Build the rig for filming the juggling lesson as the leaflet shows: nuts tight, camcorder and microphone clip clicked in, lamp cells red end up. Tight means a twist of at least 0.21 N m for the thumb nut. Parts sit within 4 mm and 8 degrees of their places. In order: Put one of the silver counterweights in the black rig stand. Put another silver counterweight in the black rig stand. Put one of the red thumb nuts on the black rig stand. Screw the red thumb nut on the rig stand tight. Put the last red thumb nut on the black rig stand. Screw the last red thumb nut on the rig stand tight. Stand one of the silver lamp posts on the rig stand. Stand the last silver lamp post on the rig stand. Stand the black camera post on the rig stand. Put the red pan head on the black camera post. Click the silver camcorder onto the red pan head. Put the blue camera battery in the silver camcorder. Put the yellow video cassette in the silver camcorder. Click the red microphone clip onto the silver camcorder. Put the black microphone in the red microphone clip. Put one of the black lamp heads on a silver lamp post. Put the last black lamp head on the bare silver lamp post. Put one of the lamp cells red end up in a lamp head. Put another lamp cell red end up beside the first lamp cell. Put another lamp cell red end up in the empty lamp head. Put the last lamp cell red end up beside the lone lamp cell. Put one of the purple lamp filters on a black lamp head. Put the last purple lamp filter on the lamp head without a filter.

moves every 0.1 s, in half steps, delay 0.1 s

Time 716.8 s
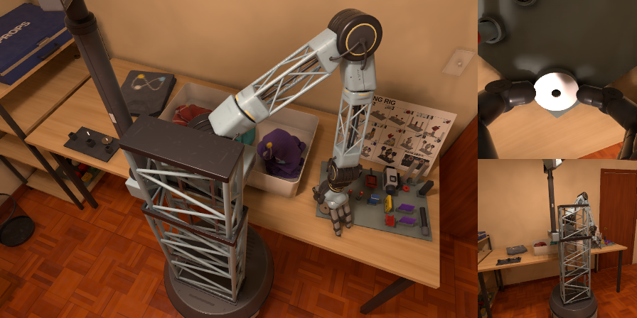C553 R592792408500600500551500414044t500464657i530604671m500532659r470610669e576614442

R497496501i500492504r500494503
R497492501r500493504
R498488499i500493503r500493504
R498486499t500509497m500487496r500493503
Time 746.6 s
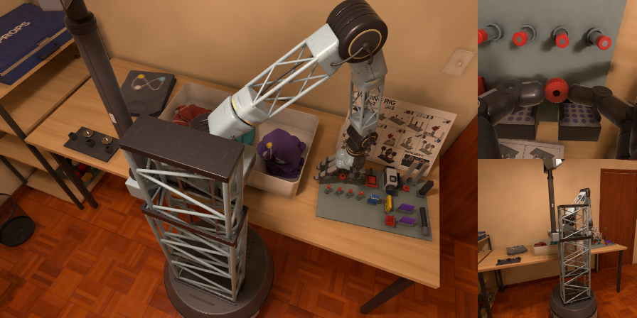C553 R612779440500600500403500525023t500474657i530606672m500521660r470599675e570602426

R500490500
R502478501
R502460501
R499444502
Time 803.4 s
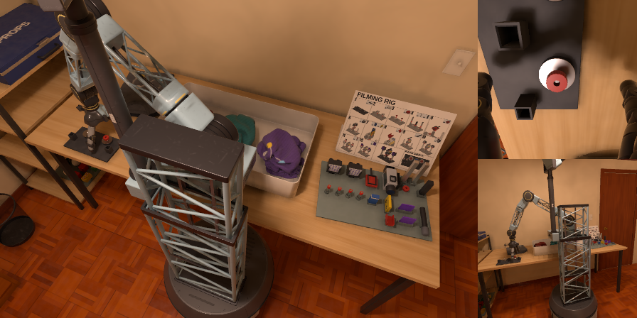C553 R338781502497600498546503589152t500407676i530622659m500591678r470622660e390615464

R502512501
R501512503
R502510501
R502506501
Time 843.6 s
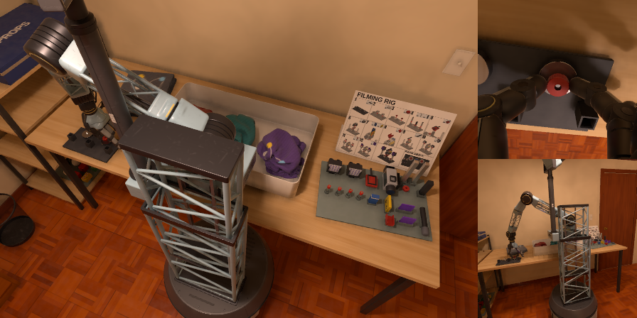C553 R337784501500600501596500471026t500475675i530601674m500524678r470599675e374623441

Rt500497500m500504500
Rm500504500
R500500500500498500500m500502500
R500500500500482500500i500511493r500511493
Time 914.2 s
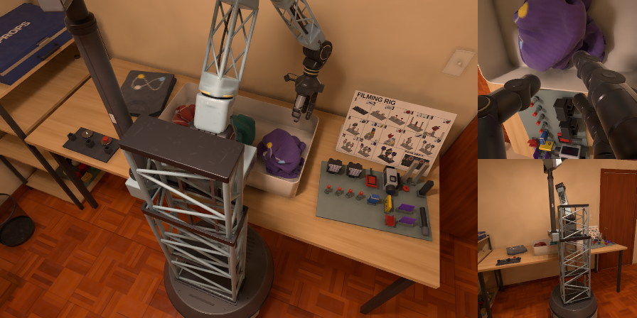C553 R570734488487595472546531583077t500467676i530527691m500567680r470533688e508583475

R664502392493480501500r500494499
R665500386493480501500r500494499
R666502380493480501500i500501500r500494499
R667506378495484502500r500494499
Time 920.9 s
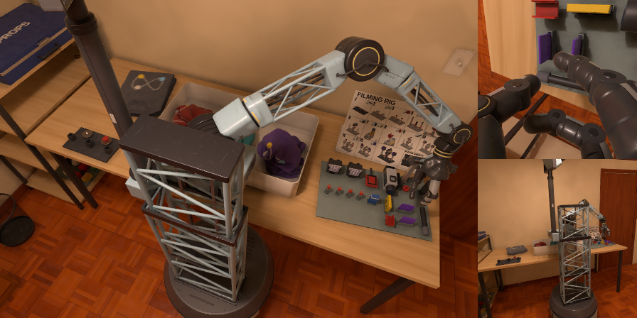C553 R678760405490592462523539589100t500467676i530503683m500590678r470474641e587636448

Ri500495497r500500495
Ri500495496r500500495
Ri500496497r500500495
Ri500496496r500500495
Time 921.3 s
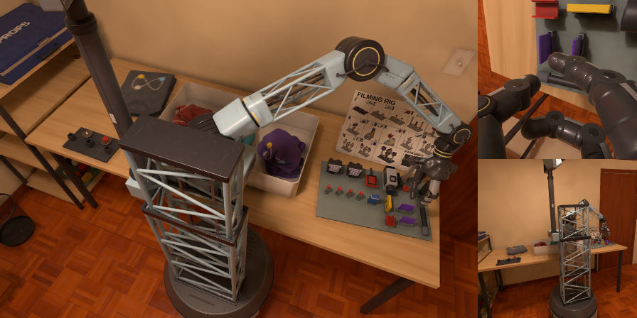C553 R678760405490592462523539589100t500467676i530497679m500590678r470474634e587636448

Ri500496496r500500495
Ri500496496r500500495
Ri500496496r500500495
Ri500496496r500501495
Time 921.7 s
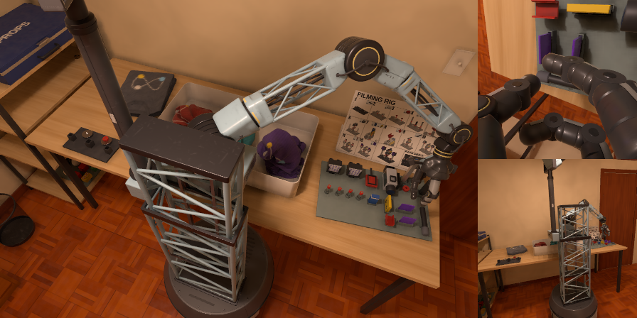C553 R678760405490592462523539589100t500467676i530491674m500590678r470474628e587636448

Ri500496496r500501495
Ri500496496r500501495
Ri500497496
Ri500497496
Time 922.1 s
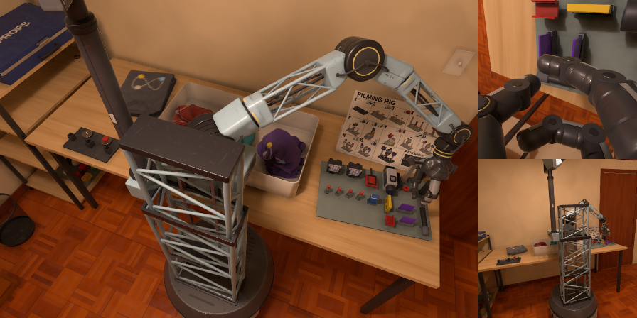C553 R678760405490592462523539589100t500467676i530486668m500590678r470475620e587636448

Ri500497496r500500499
Ri500497496
Ri500498495
Ri500498495
Ri500498495
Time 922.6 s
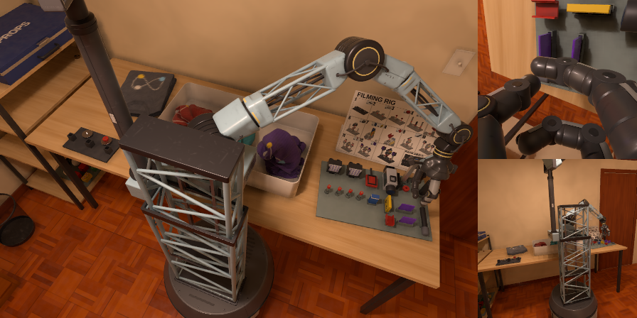C553 R678760405490592462523539589100t500467676i530481661m500590678r470475619e587636448

Ri500497495
Ri500497495
Ri500498495
Ri500498495
Rt500500499i500498495
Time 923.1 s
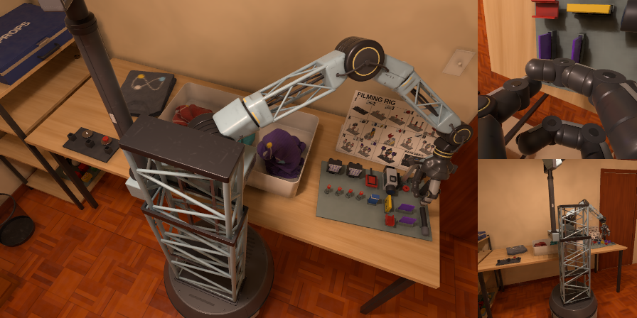C553 R678760405490592462523539589099t500468676i530478653m500590678r470475619e587636448

Rt500496498i500503498
Rt500482500i500499495
Rt500466503i500498494
Rt500476505i500497493
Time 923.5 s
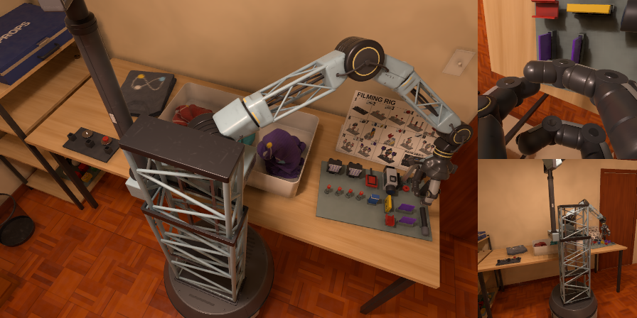C553 R678760405490592462523539589103t500464674i530478648m500590678r470475619e587636448

Rt500481503i500498494
Rt500484502i500498494
Rt500484501i500499494
Rt500484499i500499494
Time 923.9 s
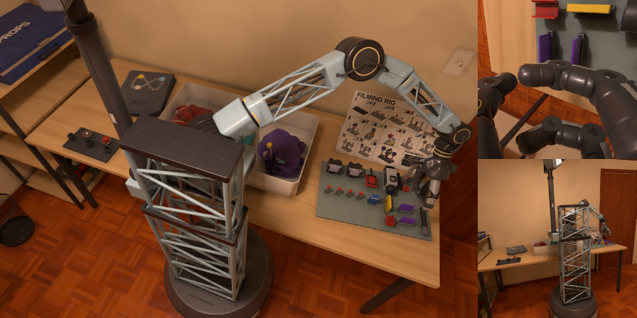C553 R678760405490592462523539589132t500435679i530474640m500590678r470475619e587636448

Rt500483498i500500495
Rt500484497i500500495
Rt500488497i500500495
Ri500500495
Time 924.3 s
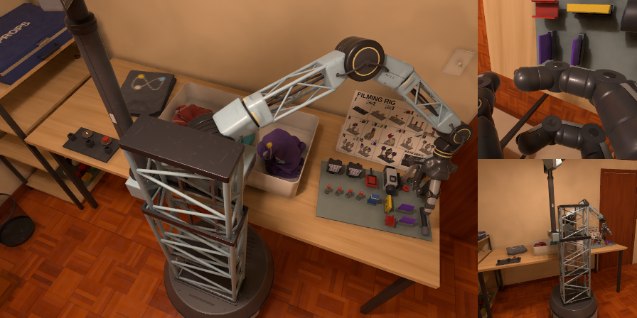C553 R678760405490592462523539589152t500413678i530474633m500590678r470475619e587636448

Ri500500495
Rt500498499i500500495
Rt500497499i500500495
Ri500501495
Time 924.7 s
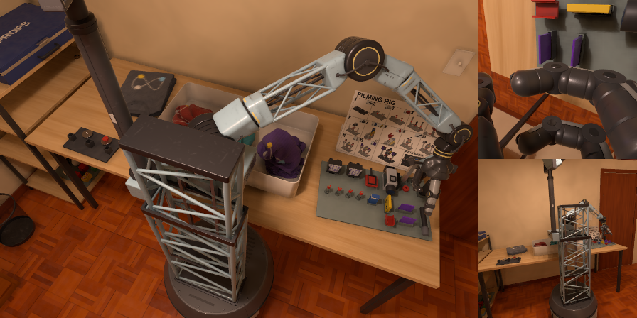C553 R678760405490592462523539589152t500407676i530474626m500590678r470475619e587636448

Ri500501495
Ri500501496
hold
R501506507
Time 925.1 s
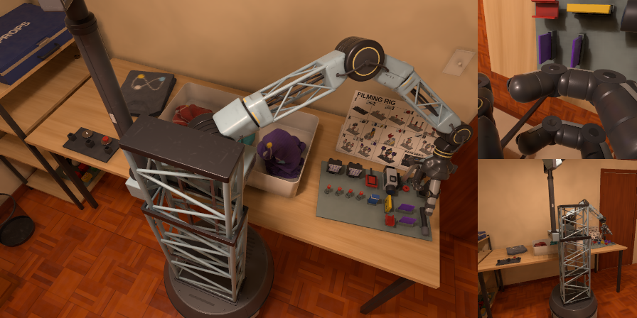C553 R678760405490592462523539589152t500404675i530475619m500590678r470475619e587636448

R501514516t500501500
R501524525t500502500
R502526528
R502528528t500501500
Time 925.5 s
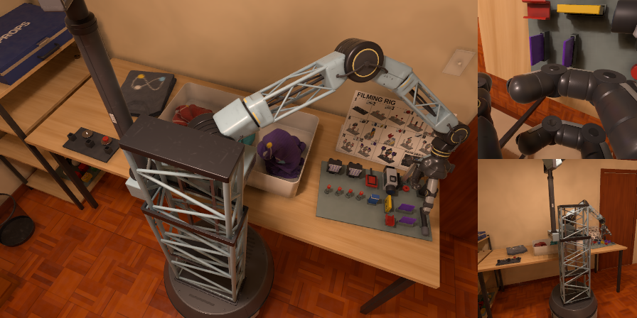C553 R678764409490592462523539589152t500407676i530475619m500590678r470475619e587638449

R501532525
R502534519
R506532512
R502528505
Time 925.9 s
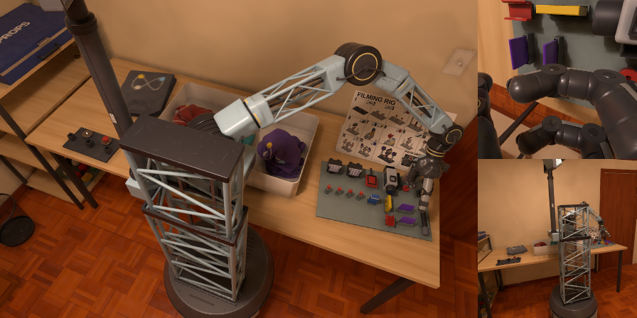C553 R679770413490592462523539589152t500407675i530475619m500590678r470475619e589643451

R500520500
R498510499
hold
hold
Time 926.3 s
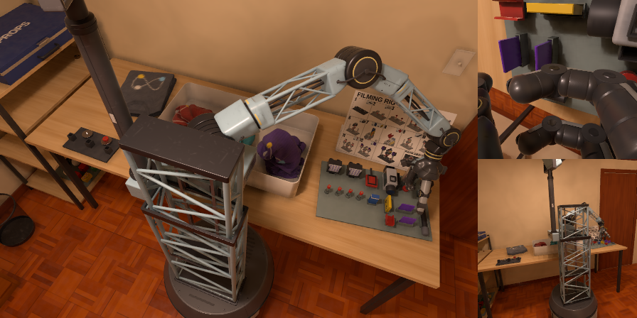C553 R679774414490592462523539589152t500407675i530475619m500590678r470475619e590647452

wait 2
R500502500
R503506499
R503508499
R503508499
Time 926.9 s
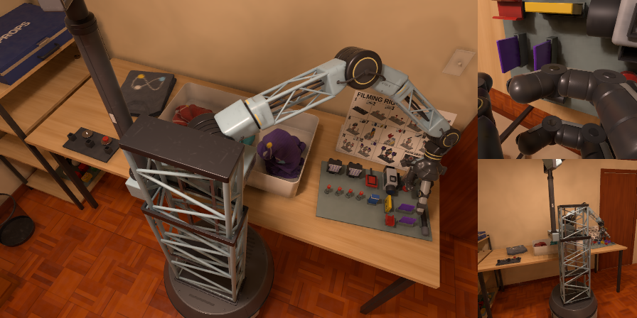C553 R679775414490592462523539589152t500407675i530475619m500590678r470475619e590647451

R502506501
R499506502
R500500500
Rm500501500
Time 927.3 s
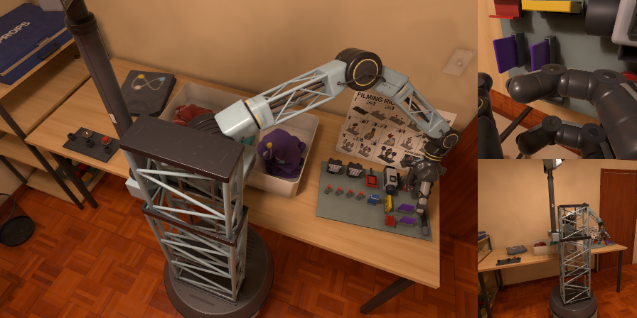C553 R680776414490592463523539589152t500407675i530475619m500590678r470475619e590648451

Rm500502500
Rm500501500
hold
R499500502m500498500
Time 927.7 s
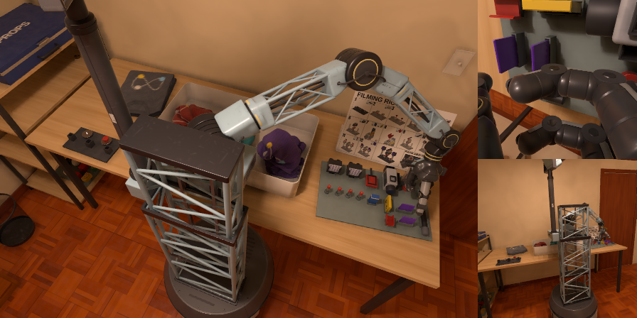C553 R680776414490592463523539589152t500407675i530475619m500592678r470475619e590648451

hold
Rm500498500
Rm500500501
Rm500501500
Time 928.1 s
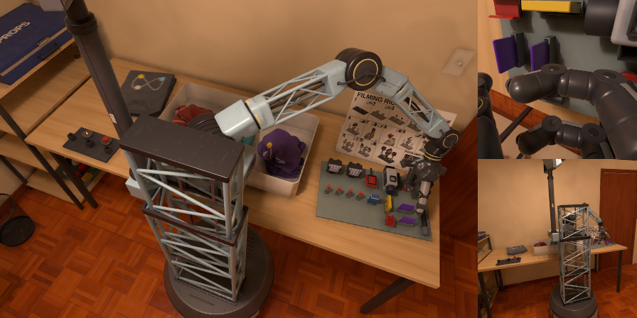C553 R680776414490592462523539589152t500407675i530475619m500589678r470475619e590648451

Rm500502500
R499502497m500502499
R499502493m500502499
R499502488
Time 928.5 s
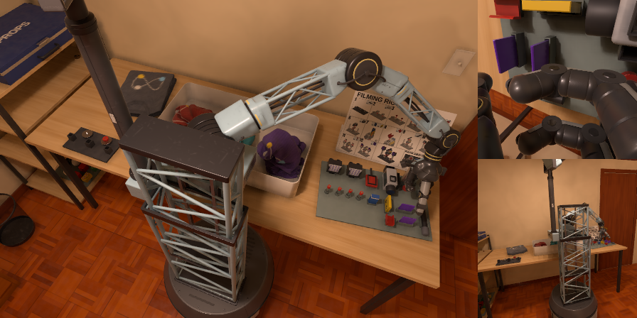C553 R680776413490592463523539589152t500407675i530475619m500591678r470475619e590648451

R501500485
R501500483m500498501
R500500482m500496501
R500500482
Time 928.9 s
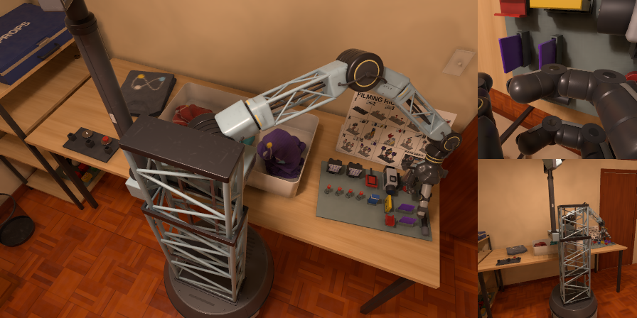C553 R680776410490592463523539589152t500407675i530475619m500593677r470475619e591648450

R498502481m500495502
R500502482m500498501
R500500482m500501500
R501498480
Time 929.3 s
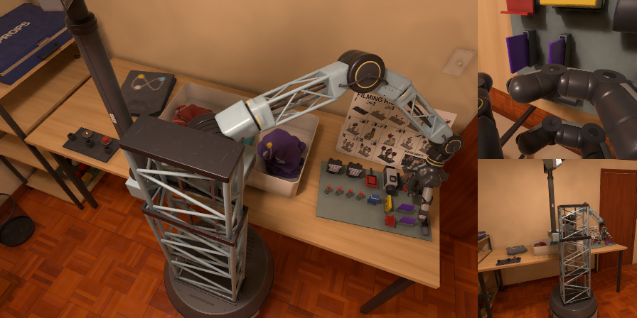C553 R680776407490592462523539589152t500407675i530475619m500588679r470475619e591648448

R501500480m500502499
R500502482
R499502484
R500500482
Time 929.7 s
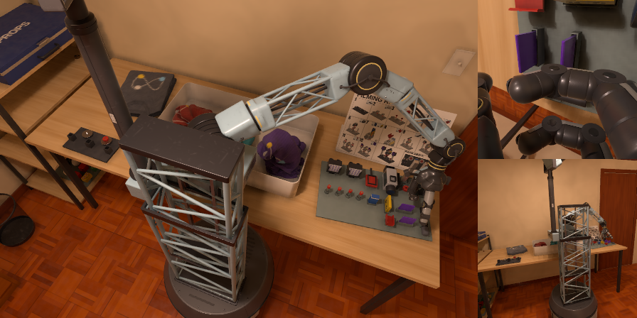C553 R680776403490592462523539589152t500407675i530475619m500590678r470475619e592648446

R500500482
R500502482
R499502484
R500502487
